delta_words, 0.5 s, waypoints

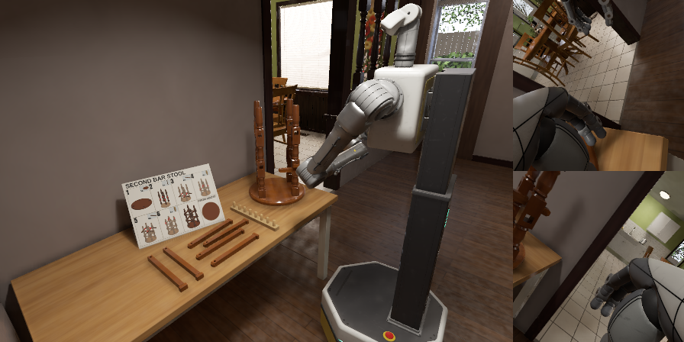R 509 610 1729, -27 94 21, -74 -34 58, 44, tips 14 21 134, 25 81 136, 6 81 135, -11 82 131. L 393 636 1471, -22 97 -2, 5 -1 -100, 44, tips 14 -20 134, 25 -81 135, 7 -81 135, -11 -81 131. Base. Camera 1411, -2 39 92, 100 4 0

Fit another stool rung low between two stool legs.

R right 0 open 1t500500500r499499500 L left 13 up 1 tipleft 3 open 1t500500500i501500500m500500500r500499500 B500500500
